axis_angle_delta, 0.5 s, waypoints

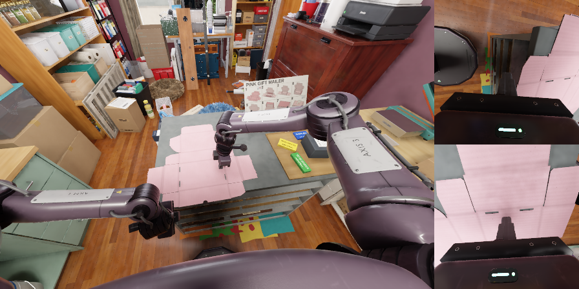R 522 -89 30, -1 9 -100, -100 -2 1, 0. L 328 145 9, 33 1 -94, 94 1 33, 0. Base. Head -9 49. Camera 134 -11 652, 65 -10 -75, -15 -99 0

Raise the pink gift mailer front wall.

right position: 3.3 3.5 -1.9; rotation: 0.95 -0.32 0.03 1.3
left position: 1.8 -6.5 -1.5; rotation: 0.00 -1.00 -0.01 10.8
base: 0.0 0.0 0.0
